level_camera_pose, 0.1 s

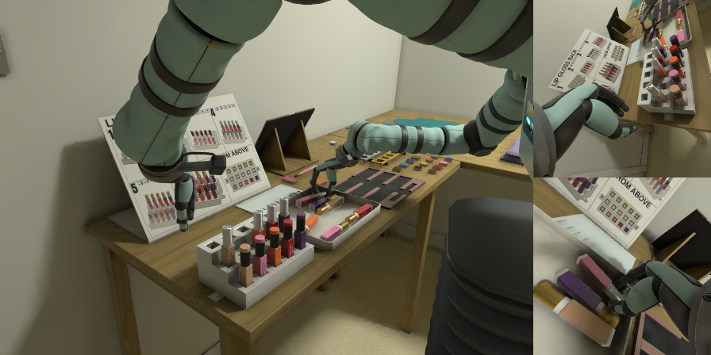R 151 446 1001, -11 99 -12, -74 0 68, 21, tips 12 22 104, 18 56 105, 4 56 105. L -131 292 558, 0 100 0, 6 0 -100, 21, tips 13 -22 104, 18 -56 105, 4 -56 105. Base. Camera 466, 0 37 93, 100 0 0
R538612500489599488426500568021t500500500i500500500m500500500 L467573389500600500506500400021t500500500i500500500m500500500 B500500500

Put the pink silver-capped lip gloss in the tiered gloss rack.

R537612500488599490436500577022 L467573389500600500506500400022
